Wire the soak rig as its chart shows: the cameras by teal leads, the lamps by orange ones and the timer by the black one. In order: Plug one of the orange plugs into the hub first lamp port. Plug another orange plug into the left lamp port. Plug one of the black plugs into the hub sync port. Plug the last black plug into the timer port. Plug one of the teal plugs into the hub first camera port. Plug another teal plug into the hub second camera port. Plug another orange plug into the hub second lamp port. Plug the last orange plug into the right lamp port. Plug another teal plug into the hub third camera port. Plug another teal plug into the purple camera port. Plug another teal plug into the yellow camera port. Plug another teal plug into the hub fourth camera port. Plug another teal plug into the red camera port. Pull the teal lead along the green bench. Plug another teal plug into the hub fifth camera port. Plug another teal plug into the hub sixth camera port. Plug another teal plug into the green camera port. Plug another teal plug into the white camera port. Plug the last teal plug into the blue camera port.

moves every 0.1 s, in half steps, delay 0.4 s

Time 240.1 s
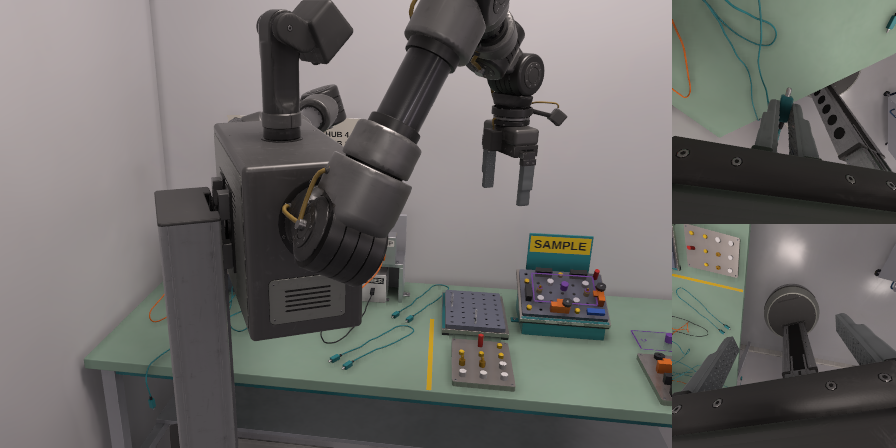C519 R576583526500600500529500404110e543492467 L426653645498598479568486428012e484563659

L440538579517462499500
L468550589525466498500
L491560597530470498500
L513566603534474499500
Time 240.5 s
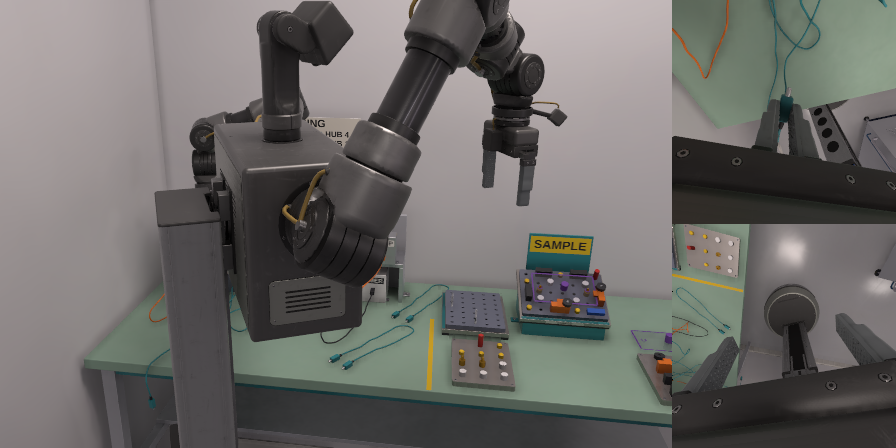C519 R576583526500600500529500404110e543492467 L407657657503598483585488449012e460563661

L521566602535476501500
L524560594531478502500
L521548580525482503500
L516532565518486501500
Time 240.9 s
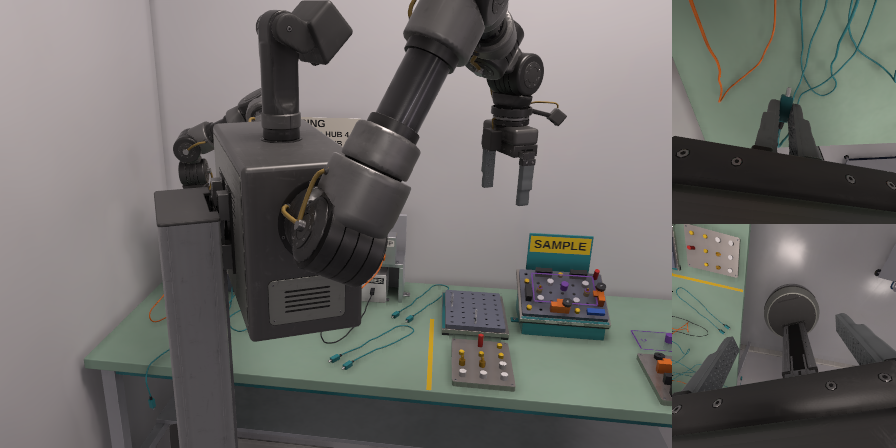C519 R576583526500600500529500404110e543492467 L403669676507600501594494467012e449567660

L513518551509490501500
L510510546504492500500
L509506542503494501500
L505504528
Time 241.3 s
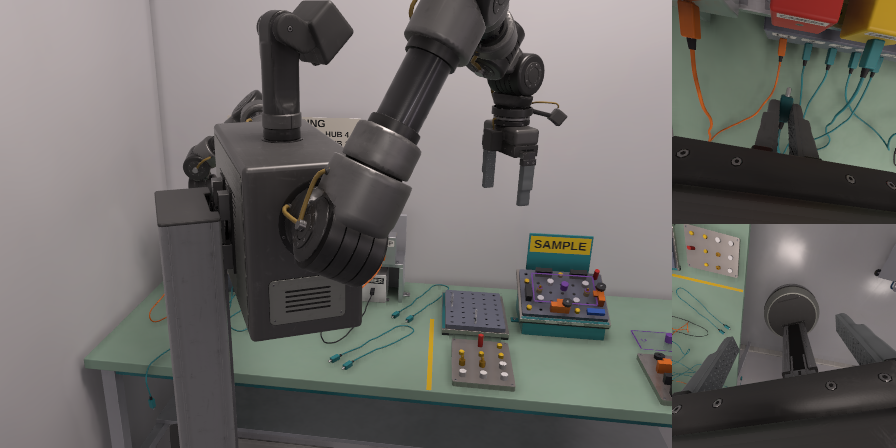C519 R576583526500600500529500404110e543492467 L407679692505598518598499479012e445569660

L503500512500498500500
hold
hold
hold
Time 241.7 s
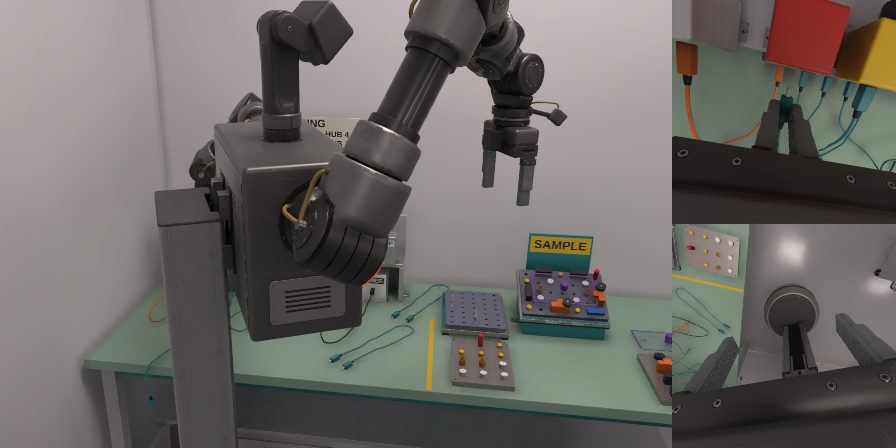C519 R576583526500600500529500404110e543492467 L408681700504598520599500484012e444570660

hold
L502500506503500501500
L504498514
L505498517
L502498516
L501500513
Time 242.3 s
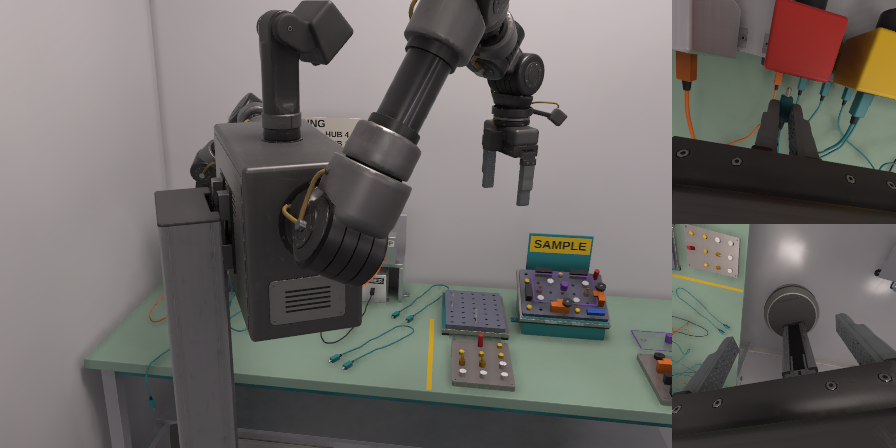C519 R576583526500600500529500404110e543492467 L409681700504598520599500484012e444570660

L501500513502500499500
L504500514
L503500518
L505500522
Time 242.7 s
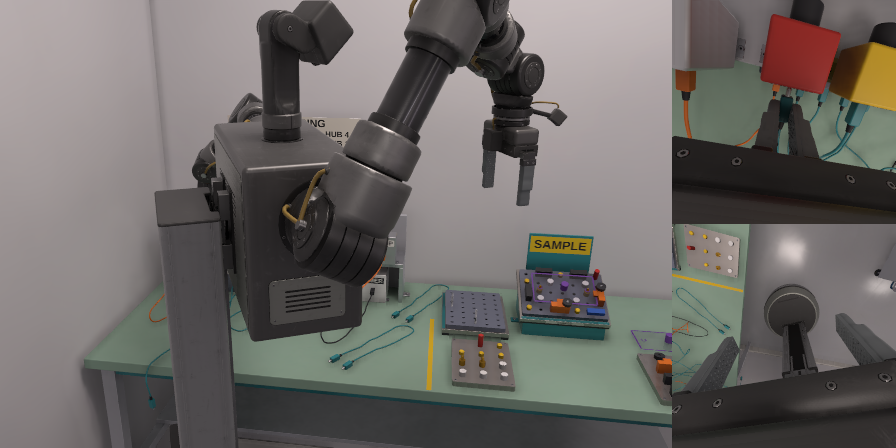C519 R576583526500600500529500404110e543492467 L409680703503598521599500484012e443571660

L504500524
hold
hold
hold
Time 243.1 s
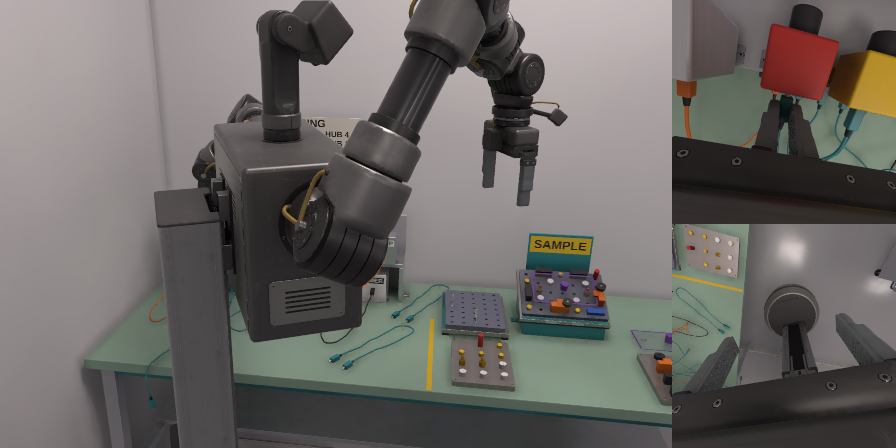C519 R576583525500600500529500404110e543492468 L409680704504598521599500484012e442571659

L503500512
L501500502
L500500494502500499500
L499500492500500500500
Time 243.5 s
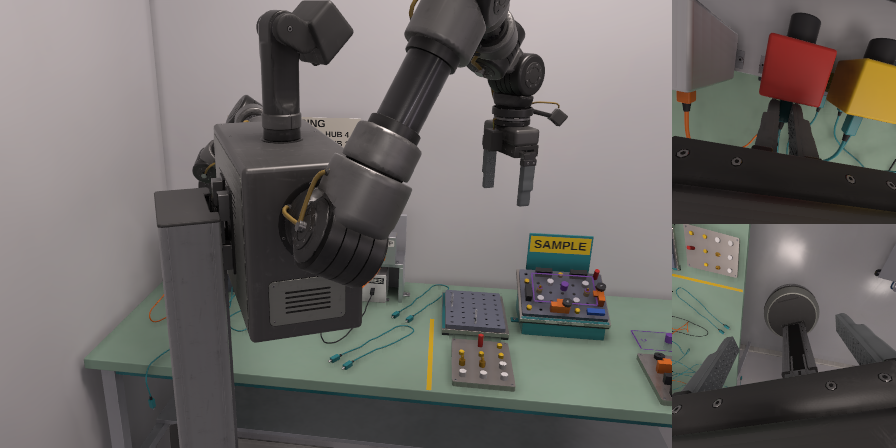C519 R576583526500600500529500404110e543492467 L410680706504598520599500485012e442572659

hold
hold
hold
hold
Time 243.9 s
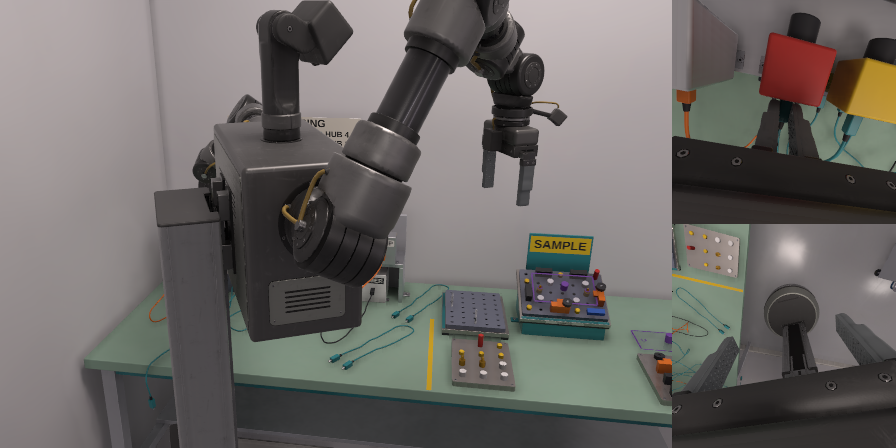C519 R576583526500600500529500404110e543492467 L410680706504598522599500484012e443571660

L501500491497500499513
hold
hold
hold
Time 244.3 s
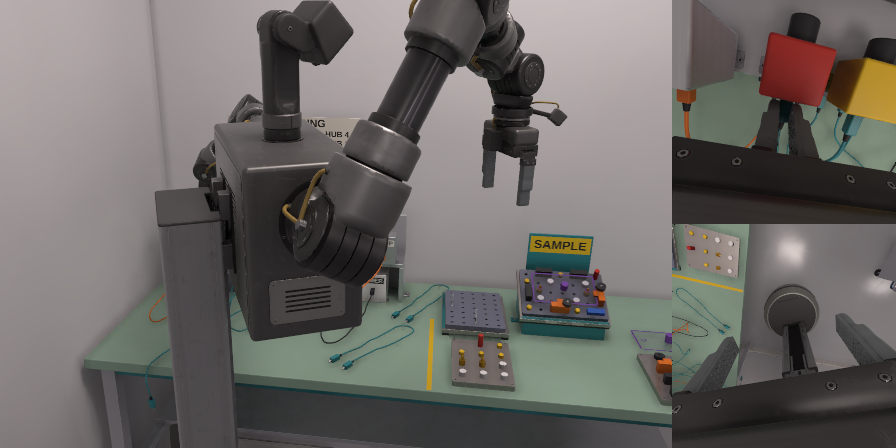C519 R576583526500600500529500404110e543492467 L410680706503598522599500484012e443571660

hold
hold
L498490494
L497470482
